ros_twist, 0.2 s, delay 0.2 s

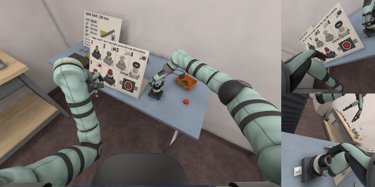R 544 -103 947, 0 0 -100, -19 98 0, 37, tips 13 14 104, 18 63 105, 3 63 105. L 432 193 1064, 0 0 -100, -100 0 0, 81, tips 13 10 103, 18 -89 104, 3 -90 105. Base. Head 0 50. Camera 91 0 1462, 61 0 -79, 0 -100 0

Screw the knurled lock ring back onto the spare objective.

right_twist: {linear: {x: 0.000, y: -0.003, z: -0.001}, angular: {x: -0.01, y: 0.01, z: -1.64}}
right_gripper: {position: 0.022}
right_thumb: {thumb_x: 0.000, thumb_y: 0.000, thumb_z: 0.000}
right_index: {index_x: 0.000, index_y: 0.000, index_z: 0.000}
right_middle: {middle_x: 0.000, middle_y: 0.000, middle_z: 0.000}
left_twist: {linear: {x: 0.000, y: 0.000, z: 0.000}, angular: {x: 0.00, y: 0.00, z: 0.00}}
left_gripper: {position: 0.081}
left_thumb: {thumb_x: 0.000, thumb_y: 0.000, thumb_z: 0.000}
left_index: {index_x: 0.000, index_y: 0.000, index_z: 0.000}
left_middle: {middle_x: 0.000, middle_y: 0.000, middle_z: 0.000}
cmd_vel: {linear: {x: 0.000, y: 0.000}, angular: {z: 0.00}}
head: {pan: 0.00, tilt: 0.00}
